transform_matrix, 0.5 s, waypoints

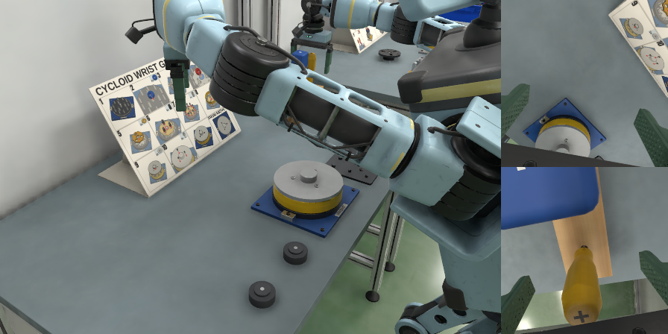R 636 -469 152, 1 0 -100, 100 6 1, 110. L 618 189 301, 0 0 -100, 60 -80 0, 110. Base. Camera 12 855 688, 46 -70 -54, -84 -54 0
right matrix: -0.065 0.998 0.012 0.636 0.998 0.065 0.005 -0.469 0.004 0.012 -1.000 0.152; gripper: 0.110
left matrix: 0.801 0.599 0.000 0.618 0.599 -0.801 -0.004 0.189 -0.003 0.004 -1.000 0.301; gripper: 0.110
base: 0.000 0.000 0.000

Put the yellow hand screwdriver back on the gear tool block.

right matrix: -0.065 0.998 0.011 0.624 0.998 0.065 0.005 -0.469 0.004 0.011 -1.000 0.260
left matrix: 0.801 0.599 0.000 0.618 0.599 -0.801 -0.005 0.189 -0.002 0.004 -1.000 0.301
